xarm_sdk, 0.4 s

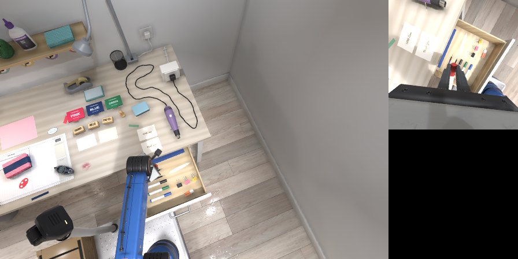R 446 388 309, 10 15 -98, 30 -95 -12, 16. Camera 558 101 1471, 12 33 -94, 93 -36 0
arm.set_servo_cartesian([446.4, 387.7, 309.5, -173.3, -8.2, 16.6])
arm.set_gripper_position(107)

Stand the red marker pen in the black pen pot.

arm.set_servo_cartesian([423.2, 472.8, 362.7, -169.8, -21.3, 23.6])
arm.set_gripper_position(62)
